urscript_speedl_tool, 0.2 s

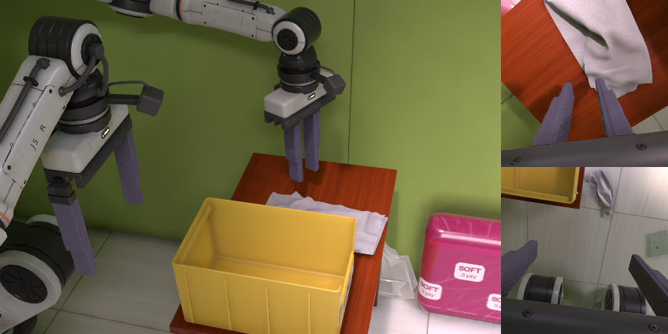R -213 554 634, 0 100 0, -28 0 -96, 128. L 56 690 928, 3 100 -4, -70 0 -72, 32. Camera 1107, -3 59 81, 100 6 0

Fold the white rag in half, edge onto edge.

speedl(in_tool([0.000, 0.000, 0.000, 0.00, 0.00, 0.00]), a=5) # right
rq_move(0) # right
speedl(in_tool([-0.022, 0.032, 0.060, 0.04, -0.10, -1.36]), a=5) # left
rq_move(200) # left
